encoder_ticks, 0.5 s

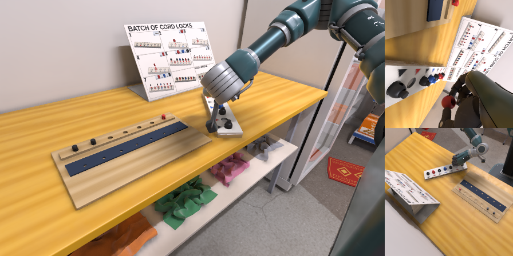R joints 120 39 -132 126 -131 108 -127, 479 -280 109, -5 -92 -38, 99 0 -15, 11, tips 17 28 106, 18 64 108, 6 44 68, -10 42 59, -22 40 54. Torso joints 529. Base. Camera 138 249 367, 57 -62 -53, -71 -70 4
3414,2493,543,3487,559,3276,604,11,17,28,106,18,64,108,6,44,68,-10,42,59,-22,40,54,529,0,0,2048

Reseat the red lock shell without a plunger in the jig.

3425,2651,596,3522,570,3118,635,9,17,29,106,19,61,106,6,44,68,-11,42,59,-21,40,54,529,0,0,2048
